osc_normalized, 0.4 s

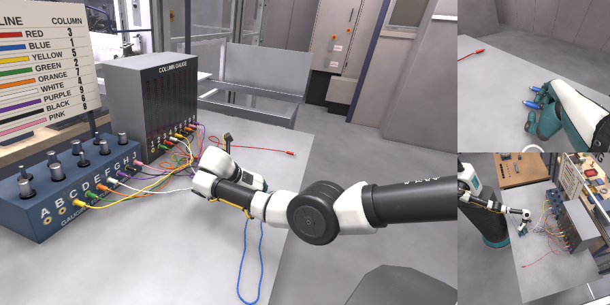R 563 -293 -4, 32 -39 -87, -78 -63 0, 10, tips 18 29 106, 18 64 107, 6 43 74, -10 40 66, -21 39 60. Base. Camera 137 256 515, 61 -62 -48, -68 -73 8

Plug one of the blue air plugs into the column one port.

[-0.012, -0.009, 0.003, 0.000, 0.000, 0.000, 0.94, -0.004, 0.033, 0.001, 0.003, -0.033, 0.005, 0.000, 0.000, 0.000, 0.000, 0.000, 0.000, 0.000, 0.000, 0.000, 0.000, 0.000, 0.000]
